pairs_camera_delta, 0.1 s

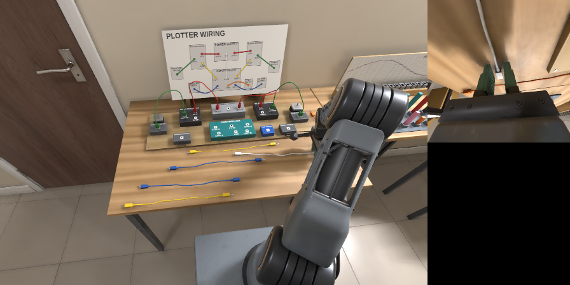R 420 34 833, 21 60 77, -2 -78 62, 21. Base. Head -7 52. Camera 693, 0 -62 -78

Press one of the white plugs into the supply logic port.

position x=+0 y=+2 z=+2 rotation rx=+0.2 ry=+0.1 rz=+0.0 | base forward=+0 left=+0 turn_left=+0.0
